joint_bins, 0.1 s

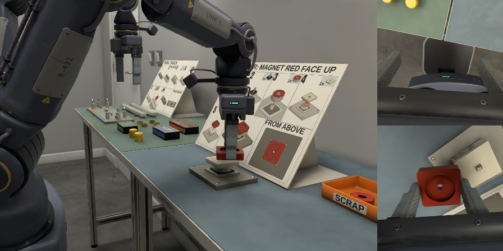R joints 26 24 32 89 -34 75 -129, 476 -288 87, 0 0 -100, 59 81 0, 56. L joints -34 17 -7 84 -16 89 29, 415 106 215, 0 0 -100, 0 -100 0, 110. Torso joints 431. Camera 36 -797 275, 54 82 -20, 84 -55 1

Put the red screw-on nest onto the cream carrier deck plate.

126 131 130 126 127 129 121 115 128 128 128 128 128 128 128 255 128
